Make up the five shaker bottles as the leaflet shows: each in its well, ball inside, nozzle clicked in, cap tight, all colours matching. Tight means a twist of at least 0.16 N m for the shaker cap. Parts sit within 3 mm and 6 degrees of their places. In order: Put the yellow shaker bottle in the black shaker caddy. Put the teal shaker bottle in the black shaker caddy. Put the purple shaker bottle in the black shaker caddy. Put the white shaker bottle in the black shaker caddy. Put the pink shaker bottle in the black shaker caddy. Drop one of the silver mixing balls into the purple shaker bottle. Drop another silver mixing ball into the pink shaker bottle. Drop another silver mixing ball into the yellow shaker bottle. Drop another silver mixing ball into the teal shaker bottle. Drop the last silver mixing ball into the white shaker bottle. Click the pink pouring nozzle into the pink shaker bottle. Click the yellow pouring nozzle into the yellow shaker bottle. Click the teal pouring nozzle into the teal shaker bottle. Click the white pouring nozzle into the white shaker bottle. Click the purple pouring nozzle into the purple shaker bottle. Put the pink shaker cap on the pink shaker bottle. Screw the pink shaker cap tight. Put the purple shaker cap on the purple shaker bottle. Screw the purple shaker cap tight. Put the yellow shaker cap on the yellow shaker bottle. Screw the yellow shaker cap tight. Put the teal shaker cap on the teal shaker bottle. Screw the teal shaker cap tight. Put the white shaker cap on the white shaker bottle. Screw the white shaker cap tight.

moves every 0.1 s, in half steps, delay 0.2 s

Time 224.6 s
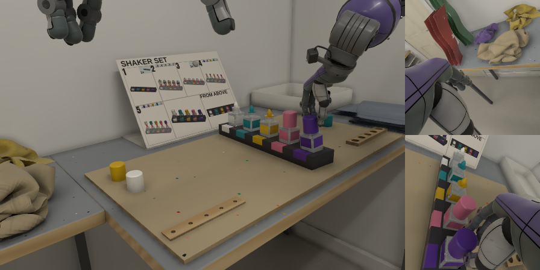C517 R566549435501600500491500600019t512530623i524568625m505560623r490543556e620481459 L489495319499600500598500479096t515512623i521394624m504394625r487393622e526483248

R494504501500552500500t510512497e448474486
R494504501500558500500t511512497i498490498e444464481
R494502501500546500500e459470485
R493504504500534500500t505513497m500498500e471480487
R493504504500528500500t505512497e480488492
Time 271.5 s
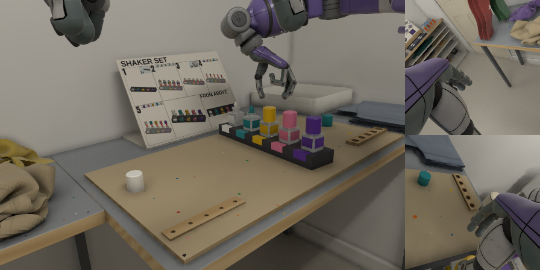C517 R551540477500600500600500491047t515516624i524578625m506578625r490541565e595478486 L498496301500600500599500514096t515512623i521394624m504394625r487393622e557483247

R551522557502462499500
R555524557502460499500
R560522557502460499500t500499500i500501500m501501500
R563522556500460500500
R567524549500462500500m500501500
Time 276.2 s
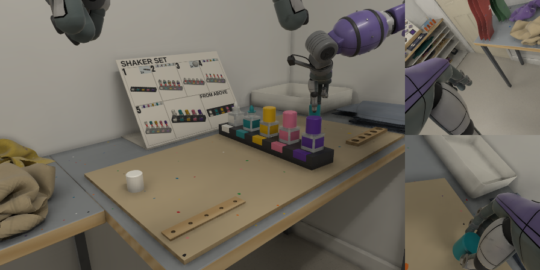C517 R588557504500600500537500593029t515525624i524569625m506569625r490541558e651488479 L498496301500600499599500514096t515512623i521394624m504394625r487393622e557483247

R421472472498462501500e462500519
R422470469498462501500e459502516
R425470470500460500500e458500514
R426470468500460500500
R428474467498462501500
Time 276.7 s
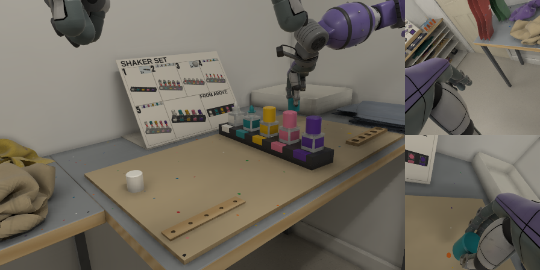C517 R567548495500600500499500600029t515525624i524569625m506569625r490542556e639487485 L498496301500600499599500514096t515512623i521394624m504394625r487393622e557483247

R425472466499460503500
R425472470501462502500
R423472471500462500500
R423470471500462500500
R434480475500470500500
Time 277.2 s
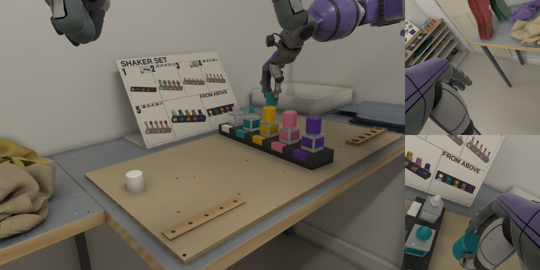C517 R548541487500600500465500594029t515525624i524569625m506569625r490542556e627485488 L498496301500600499599500514096t515512623i521394624m504394625r487393622e557483247

R451498482499484503500
R475512490
hold
hold
R500500500
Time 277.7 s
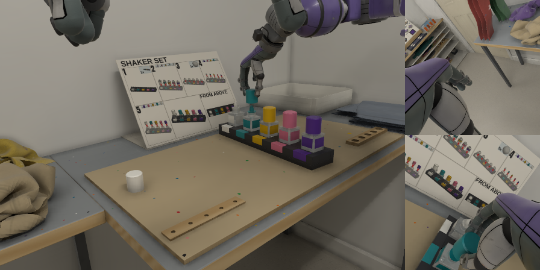C517 R535539482500600500449500586029t515525624i524569625m506569625r490542556e618484489 L498496301500600499599500514096t515512623i521394624m504394625r487393622e557483247

hold
R499506503
R500514504
R503526505
R502534504
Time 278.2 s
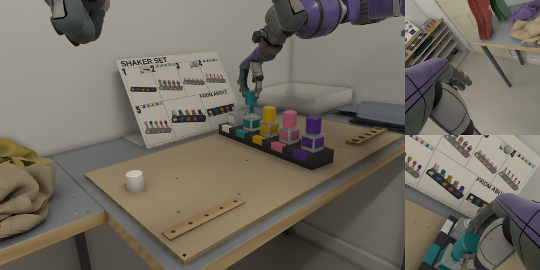C517 R535541483500600500450500586029t515525624i524569625m506569625r490542556e618484489 L498496301500600500599500514096t515512623i521394624m504394625r487393622e557483247

R501534502500524500500
R499520498500564500500
R499510498499596498500
R497502499502608499500
R498502501502610499500
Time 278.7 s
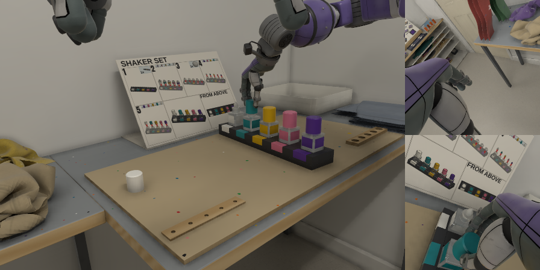C517 R535547483499600499476500597028t515525624i524569625m506569625r490542556e612485489 L498496301500600499599500514096t515512623i521394624m504394625r487393622e557483247

R500502500499610498500
R500504500499610498500
R500504500499610498500
R500502500499610498500
R500502500499612498500
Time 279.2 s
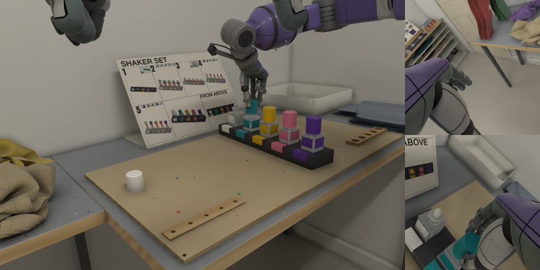C517 R535547483499600500566500575028t514525624i524568625m506569625r490542556e590487485 L498496301500600499599500514096t515512623i521394624m504394625r487393622e557483247

R500502500500610500500
R500502500500610500500
R501502502500610500500t504516496r499501500
R501502502500610500500
R501502502498610501500
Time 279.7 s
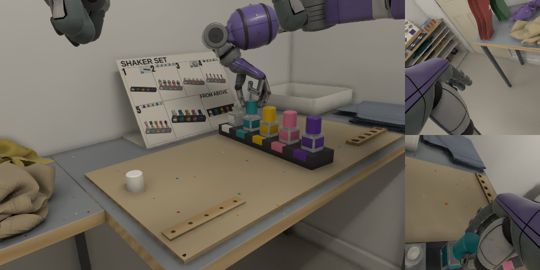C517 R535547483500600501598500478028t514525624i524568625m506568625r490542556e580487480 L498496301500600499599500514096t515512623i521394624m504394625r487393622e557483247

R501502502498610501500
R501502502498608501500
R503502501500608500500
R503502501501610502500
R503502501499612503500
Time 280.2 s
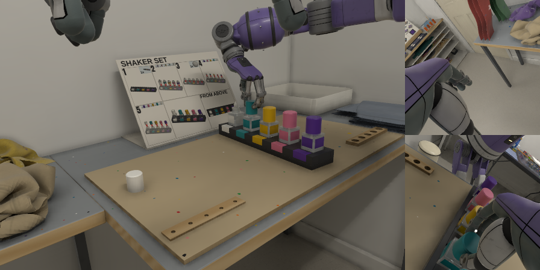C517 R535547483500600500546500411028t515525624i524568625m506568625r489543556e586489483 L498496301500600500599500514096t515512623i521394624m504394625r487393622e557483247

R503502501499610503500
R501502502499608503500
R500504500499608503500t501508498i499496499m500497499
R503502501498608501500t500499500i500499500m500499500
R502500499499588503500i500501500m500501500
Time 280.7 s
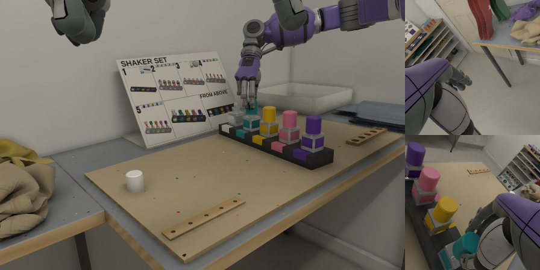C517 R535548483501600501444501417029t515525624i524568625m506568625r489543556e615487489 L498496301500600500599500514096t515512623i521394624m504394625r487393622e557483247

R502500499499544503500t501499500i500502500m500502500
Rt501499500i500503500m500502500
Rt501498500i500503500m500503500
R500500500501500502500t500494500i500506500m500506500r500498504
Rm500506500r500499505
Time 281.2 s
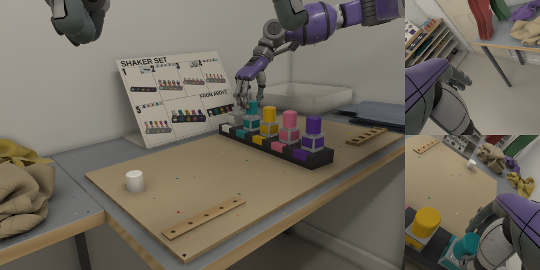C517 R535548483500600500416500446034t515522624i524572625m506571625r489543556e624485488 L498496301500600499599500514096t515512623i521394624m504394625r487393622e557483247

Ri500504500r501499505
Rr501499505
R500500500500476500500r500499505
R501500502500434500500r500499504
R500500500500402500500
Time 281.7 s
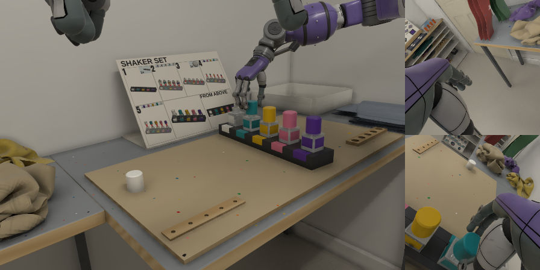C517 R535548483500600500417500445045t515517624i524577625m506577625r490541563e625484488 L498496301500600500599500514096t515512623i521394624m504394625r487393622e557483247

R500502500500390500500
R500502500501388497500e391514492
R500500500501388497500
R497496499502390499500
R500500500502386499500
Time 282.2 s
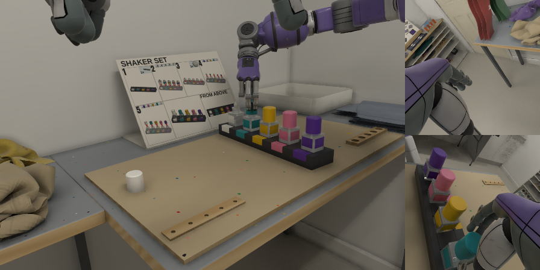C517 R535548484499600500499500400046t515517624i524577625m506577625r490540566e600489487 L498496301500600499599500514096t515512623i521394624m504394625r487393622e557483247

R500500500501388497500
R500500500501388497500e434492475
R497500499502388499500e450472480
R498498501502386499500e463454485
R500498500504386498500e474442488
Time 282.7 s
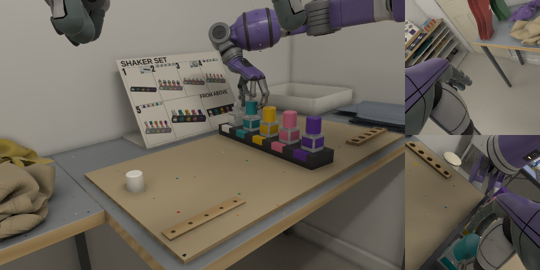C517 R535548483499600499583500445046t515517624i524577625m506577625r490540566e582488481 L498496301500600499599500514096t515512623i521394624m504394625r487393622e557483247

R501498502502388499500
R500500500502388499500e505470502
R500500500500388500500
R498498501500388500500
R500500500500388500500e545484518
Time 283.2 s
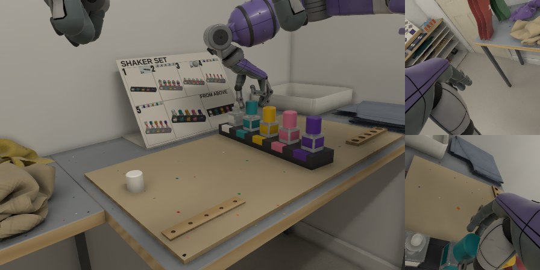C517 R535548484500600500591500541046t515517624i524577625m506577625r490540566e581478481 L498496301500600500599500514096t515512623i521394624m504394625r487393622e557483247

R499500498500388500500
R499500498500388500500
R500500500500390500500
R502500499500390500500
R502500499500390500500
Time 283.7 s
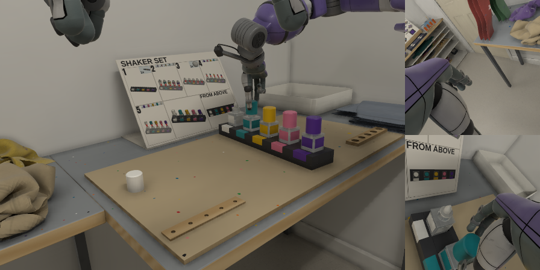C517 R535548483500600500515500599046t515517624i524577625m506577625r490540566e597477486 L498496301500600500599500514096t515512623i521394624m504394625r487393622e558483247

R500500500500390500500
R500500500498390501500
R501500502498388501500
R502500504499394503500t500505500i500495500m500495500
R502500504499406503500t500511500i500489500m500489500
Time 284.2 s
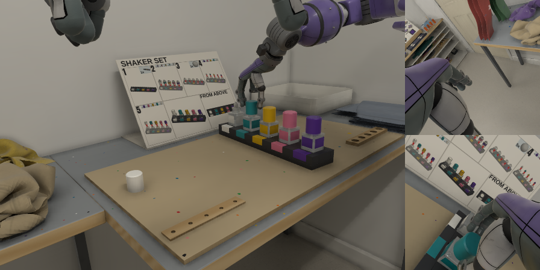C517 R535548483502600500425501566046t515517624i524577625m506577625r490540566e625485488 L498496301500600500599500514096t515512623i521394624m504394625r487393622e558483247

R500500504498416501500t500512500i500488500m500488500
R497498504498446501500t500504500i500496500m500496500
R499498503496478502500t500505499m500499499r500500499
R501500502t501513496i499497498m500496497r500500497
Rt501518495i498493498m500493497
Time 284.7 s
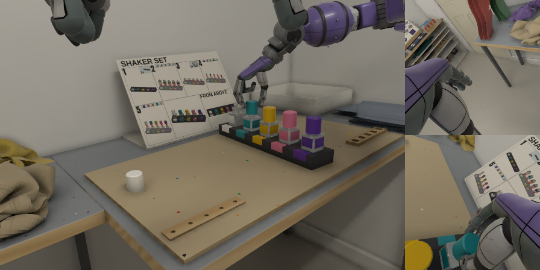C517 R535547483501600501401501513031t515523625i524568626m506569626r490540566e632487487 L498496301500600500599500514096t515512623i521394624m504394625r487393622e558483247

Rt501516496m500492497r500500497
Rt501516496i499490498m500490497r500500497
R500500500500504500500
R500500500500532500500t500516496r500500497
R500502500502564499500r500501497
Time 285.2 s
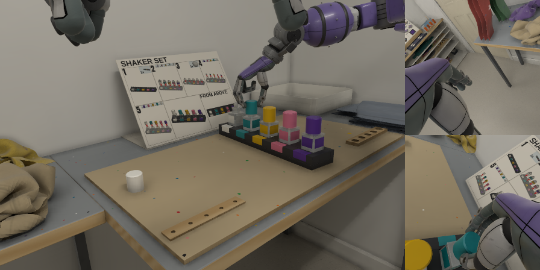C517 R535547483500600500401500514028t515526624i524568625m506569625r490540561e633487486 L498496301500600499599500514096t515512623i521394624m504394625r487393622e557483247

R498500501500584500500
R499502503500598500500
R499502503500608500500t503517495i498492498r500501498
R498502501502612499500
R498502501502614499500
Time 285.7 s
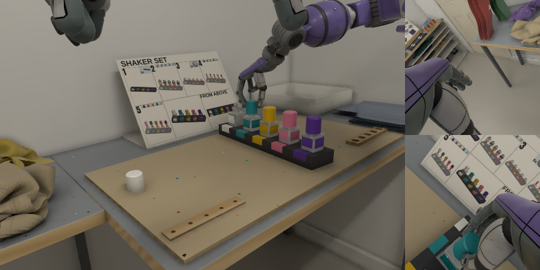C517 R535548484500600499436501577028t513525624i524568625m506569625r490542558e622485488 L498496301500600499599500514096t515512623i521394624m504394625r487393622e557483247

R500502500502614499500
R503502501502614499500e392484485
R502502499499612498500
R500500500499614498500
R500502500499614498500e422492474
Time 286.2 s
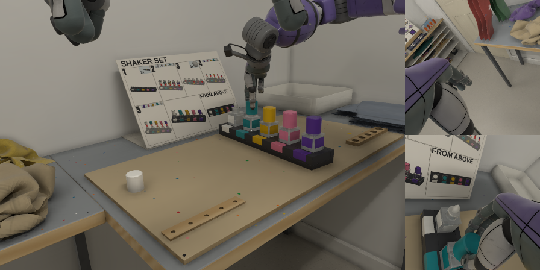C517 R535548484499600500530500595028t513525624i524568625m506569625r490542556e595481486 L498496301500600499599500514096t515512623i521394624m504394625r487393622e558483247

R500502500499610498500t504517496r500501499e437486476
R500502500499610498500e448484477
R500502500499612498500
R498500501500612500500
R500502500500612500500
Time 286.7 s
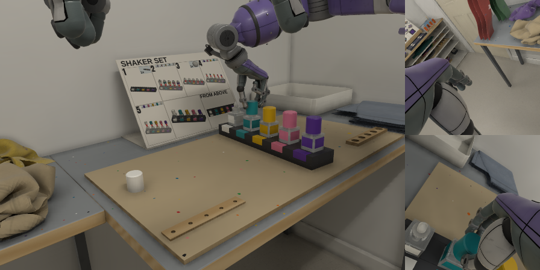C517 R535548483500600500593500536028t514525624i524568625m506569625r490543555e582479481 L498496301500600500599500514096t515512623i521394624m504394625r487393622e557483247

R503502501500612500500
R503502501500612500500
R501502502498610501500e532506515
R501502502499612503500
R501502502501610502500
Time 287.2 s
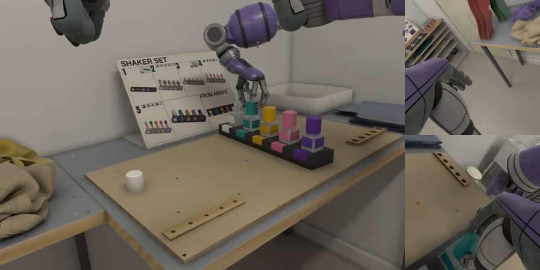C517 R535548483500600500574500432028t514525624i524568625m506569625r490543555e581483481 L498496301500600500599500514096t515512623i521394624m504394625r487393622e558483247

R501502502500610500500
R501502502498610501500
R501502502499614503500
R503502501501612502500
R503502501501612502500t502510498i499495499m500495499
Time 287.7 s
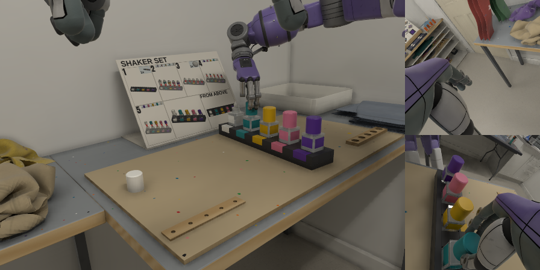C517 R535548483501600500484500401028t514525624i524568625m506569625r490543555e602484488 L498496301500600500599500514096t515512623i521394624m504394625r487393622e557483247

R500502500501612502500t500502500i500499500m500499500
R500502500500596504500t500499500i500501500m500501500
R500500500500554504500t500499500i500501500m500502500
Rt500498500i500502500m500502500
R497500499501502502500t500498500i500503500m500502500
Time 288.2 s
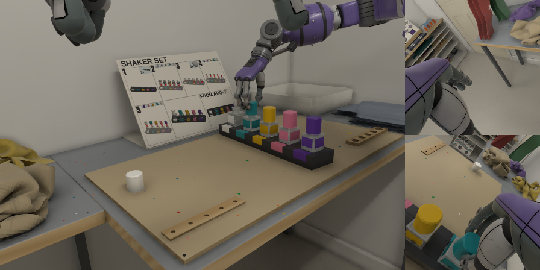C517 R535548483500600500417500444031t514524624i524569625m506570625r490543555e623485488 L498496301500600500599500514096t515512623i521394624m504394625r487393622e557483247

Rt501494500i499507500m500506500r500499503
Rt501494500r500497506
Rr500497507
Rr500498506
R500502500500482500500r500500505
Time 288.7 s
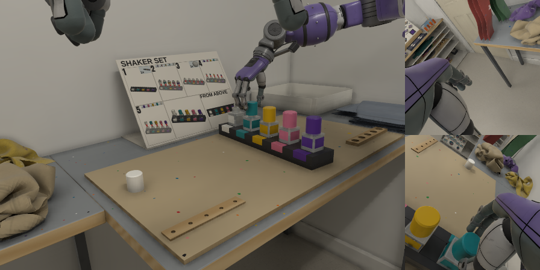C517 R535548483499600500415499447045t515517624i523577625m506577625r490540561e625485488 L498496301500600500599500514096t515512623i521394624m504394625r487393622e557483247

R503502501501442497500
R502500499501408497500
R499498498500390500500e400492501
R499500498500386500500
R499498498500386500500
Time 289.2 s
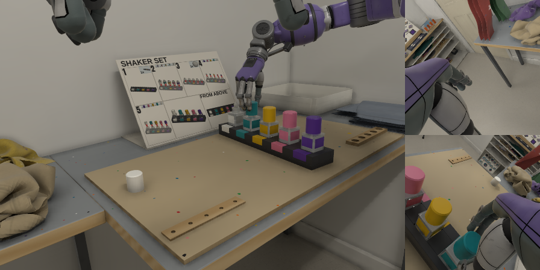C517 R535548483500600500456500410046t515516624i523577625m506577625r490540566e611485489 L498496301500600499599500514096t515512623i521394624m504394625r487393622e557483247

R501502497499386498500
R501500497501388497500
R502500499502386499500e420494473
R502500499502384499500
R501498502502388499500
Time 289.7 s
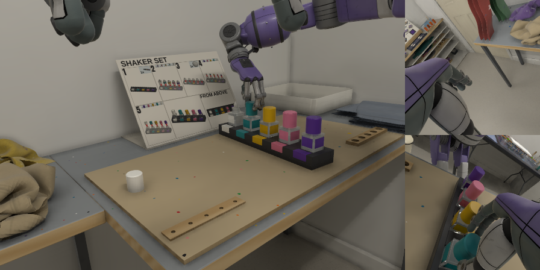C517 R535548483499600500553500415046t515516624i523577625m506577625r490540566e587484484 L498496301500600499599500514096t515512623i521394624m504394625r487393622e557483247

R500500500504388498500
R500500500502386499500e479482490
R500500500502386499500e488472495
R500500500502388499500
R500500500502390499500e517478507
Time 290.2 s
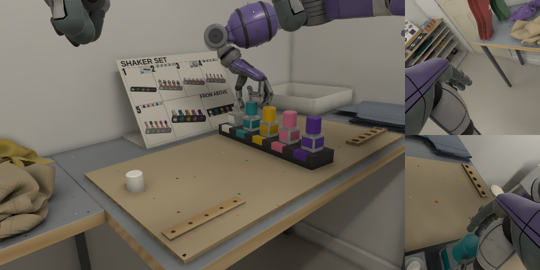C517 R536548483499600499600501498046t515516624i523577625m506577625r490540566e580480480 L498496301500600499599500514096t515512623i521394624m504394625r487393622e557483247

R501500502502390499500
R500498500500390500500
R500498500500388500500
R500500500500390500500
R500502500500390500500
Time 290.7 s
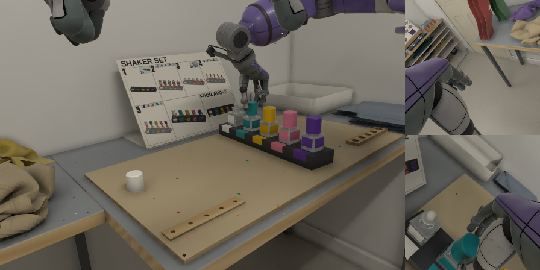C517 R535548483500600500555500583046t515516624i523577625m506577625r490540566e589477484 L498496301500600500599500514096t515512623i521394624m504394625r487393622e557483248

R500500500500390500500
R500500500500388500500
R502500499501390502500
R501500502499388503500
R501500502498388501500
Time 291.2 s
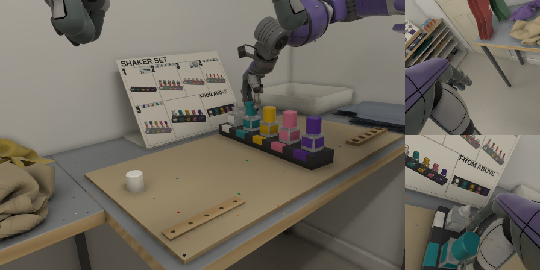C517 R535548483501600500461500592046t515516624i523577625m506577625r490540566e613482489 L498496301500600500599500514096t515512623i521394624m504394625r487393622e557483247

R501500502498392501500t500504500i500496500m500496500
R501502502499402503500t500510500i500490500m500490500
R500502504499412503500t500512500i500488500m500488500e538498495
R500500504499440503500t500508500i500493500m500493500
R500498504498474501500t500501499i500501499m500501499
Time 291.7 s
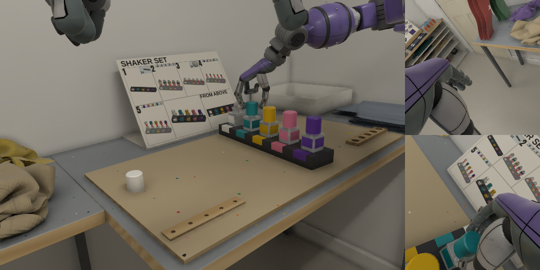C517 R536548483501600501403500524031t515523624i524570626m506569626r490540566e633488486 L498496301500600500599500514096t515512623i521394624m504394625r487393622e557483247

Rt501509497i499498498m500499497r500500497
Rt501516495i499494498m500495497
R498500501r500500497
Rt500515496i499490498m500491498r500500497
Rt500514497
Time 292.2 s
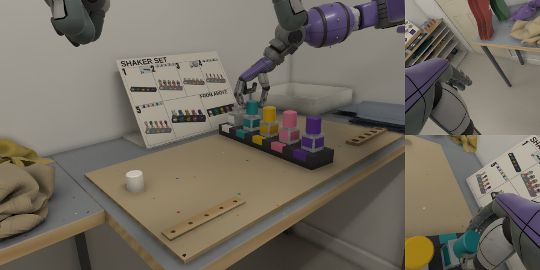C517 R536548483500600500401500513029t516526623i524570625m506570624r490540563e633487486 L498496301500600499599500514096t515512623i521394624m504394625r487393622e557483247

R500500500500512500500r500500497
R499502498500542500500t500515496r500501497
R499500498500572500500
R497500499500592500500
R496498502500604500500t503516496r500501498
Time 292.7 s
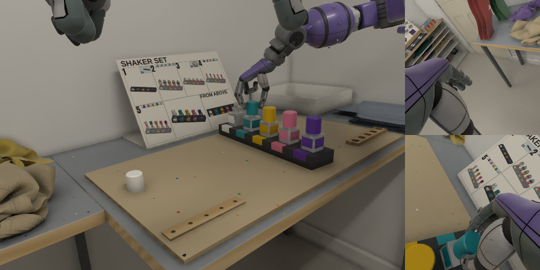C517 R536549483500600500408500539029t513525624i524568625m506569625r490541558e631486487 L498496301500600499599500514096t515512623i521394624m504394625r487393622e557483247

R496498500500610500500
R497498499502614499500
R500500500502612499500e385482497
R499500503502614499500t504516496r500501499
R499500503501612497500
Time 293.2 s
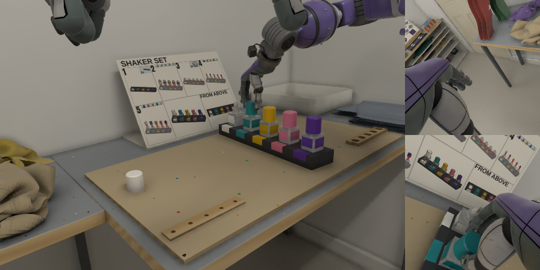C517 R535549483499600499479501598029t513525624i524568625m506569625r490542556e609483488 L498496301500600499599500514096t515512623i521394624m504394625r487393622e557483247

R500500500501614497500e404492478
R502500499501614497500
R502500499499612498500e432488476
R502502499499612498500e441482476
R501498502499610498500
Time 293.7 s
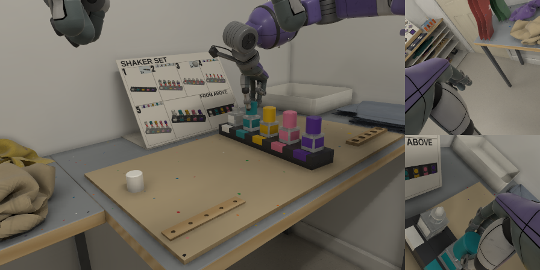C517 R535549483499600500564501577029t514525624i524568625m506569625r490543556e590481485 L498496301500600499599500514096t515512623i521394624m504394625r487393622e557483247

R501500502499612498500
R501500502499612498500t505517496e477510489
R500502500499612498500
R499500498500614500500
R501500497500614500500
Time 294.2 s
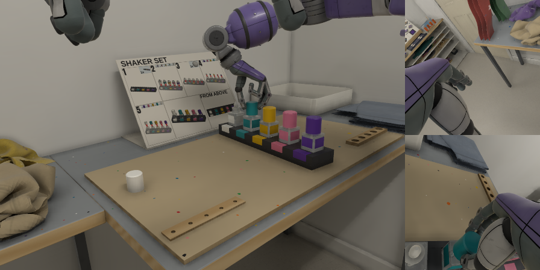C517 R535549484500600500598500480029t515525624i524569625m506568625r490543556e578481480 L498496301500600500599500514096t515512623i521394624m504394625r487393622e557483247

R502500499498612501500
R503500501498610501500
R503500501498612501500
R502500499498612501500
R501502502498614501500
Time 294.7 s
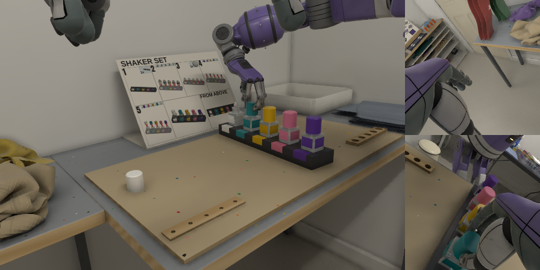C517 R535549483500600500536500407028t516525624i524569625m506568625r490543556e589485485 L498496301500600500599500514096t515512623i521394624m504394625r487393622e557483247

R501502502500612500500
R503500501501610502500t502515496i499492498m500494498
R503500501499612503500t501507498i499497499m500497499
R502500499499610503500t500499500i500501500m500501500
R501500497499580503500
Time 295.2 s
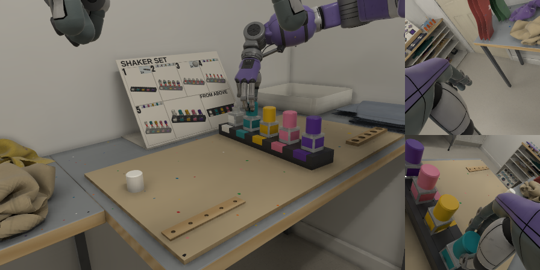C517 R535549484501600500440501420029t515525624i524569625m506569625r490543556e615485489 L498496301500600500599500514096t515512623i521394624m504394625r487393622e557483247

R499500498500538504500t501498500i500501500m500501500
Rt501498500i500502500m500502500
R500500500t501496500i500504500m500504500
Rt500495500i500506500m500506500r500498504
Rt499495500m500505500r500499505
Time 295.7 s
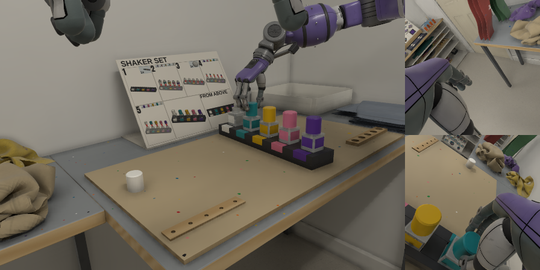C517 R535549483500600500416500446036t516522624i524572625m506572625r490543556e625485488 L498496301500600499599500514096t515512623i521394624m504394625r487393622e557483247

R500500500500498500500r500499505
R500500500500468500500r500499506
R500500500502426499500r500499505
R498500501502398499500r500499504e406498504
R497500499500386500500
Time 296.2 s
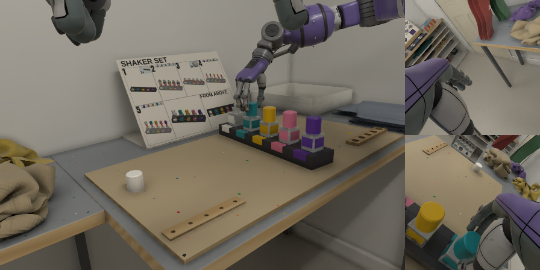C517 R535549484500600500431500428045t515517624i524577625m506577625r490541564e620485489 L498496301500600500599500514096t515512623i521394624m504394625r487393622e557483247

R497498499500386500500
R499500498501388497500e390498481
R499500498501388497500
R498498501502386499500
R500500500502388499500
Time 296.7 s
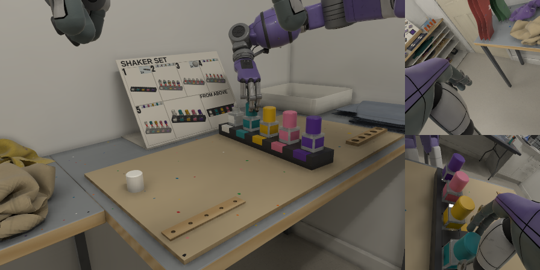C517 R535549483499600500524500403045t515517624i524577625m506577625r490540566e593485486 L498496301500600499599500514096t515512623i521394624m504394625r487393622e557483247

R502500499504388498500
R500500500504390498500e459486480
R500500500502388499500
R500500500502388499500e482470491
R500500500502388499500
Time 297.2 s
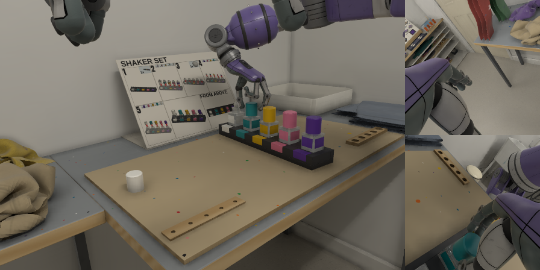C517 R535549483499600499594501467045t515517624i524577625m506577625r490540566e579483480 L498496301500600499599500514096t515512623i521394624m504394625r487393622e557483247

R500498500502390499500
R503500501502388499500
R501500502501390502500e537480515
R500500500501390502500
R501498497500390500500
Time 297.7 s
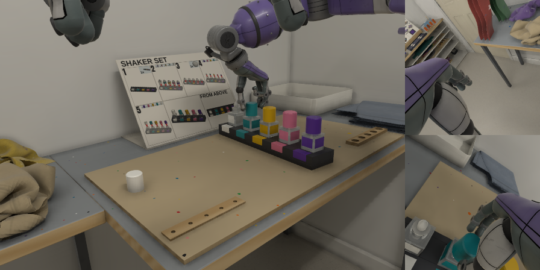C517 R535549483500600500578500562045t515517624i524577625m506577625r490540566e584477482 L498496301500600500599500514096t515512623i521394624m504394625r487393622e558483247

R502500499502390499500
R500500500500390500500
R502500499500392500500
R502502499500388500500
R500500500499388503500
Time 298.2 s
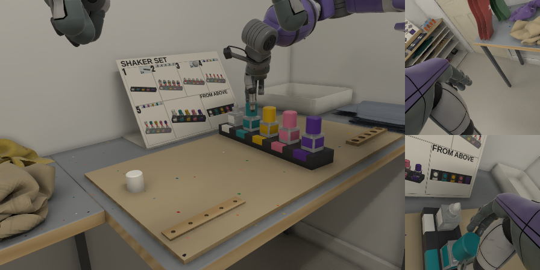C517 R535549483500600500491500600045t515517624i524577625m506577625r490540566e603479488 L498496301500600500599500514096t515512623i521394624m504394625r487393622e558482247

R499500503498390501500
R499500503500388500500t500501500m500499500
R501500502499396503500t500506500i500494500m500494500
R502500504499406503500t500511500i500489500m500488500
R500498504499422503500t500511500i500489500m500488500
